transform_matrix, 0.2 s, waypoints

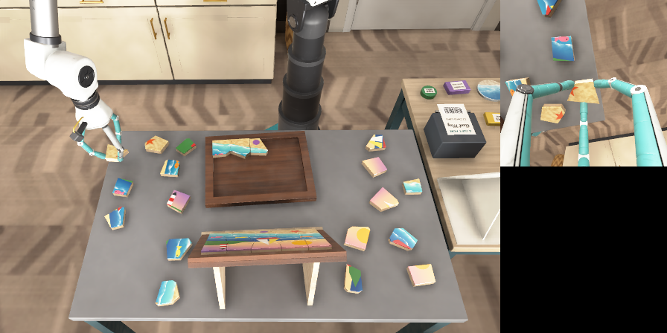R 27 -683 879, 0 0 -100, -96 -26 0, 39, tips 0 -25 199, 23 14 199, -23 13 199. Base. Camera 766 -687 1734, -48 29 -83, 53 85 -2
matrix: 0.263 -0.965 0.000 0.027 -0.965 -0.263 -0.004 -0.683 0.004 0.001 -1.000 0.879; gripper: 0.039; thumb: 0.000 -0.025 0.199; index: 0.023 0.014 0.199; middle: -0.023 0.013 0.199
base: 0.000 0.000 0.000

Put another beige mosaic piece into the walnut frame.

matrix: 0.341 -0.940 -0.002 0.067 -0.940 -0.341 0.006 -0.601 -0.006 0.000 -1.000 0.889; gripper: 0.025; thumb: 0.000 -0.017 0.197; index: 0.010 0.005 0.195; middle: -0.011 0.006 0.195
